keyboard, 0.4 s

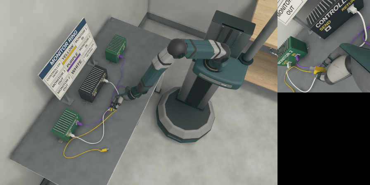R -117 1351 577, -56 27 -78, -53 61 59, 3, tips 15 34 124, 16 59 125, 6 45 63. Base. Camera 1454, 3 89 46, 100 -3 0

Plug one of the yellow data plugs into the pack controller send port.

> a22 f9 w59 k21 e20 l8 x3
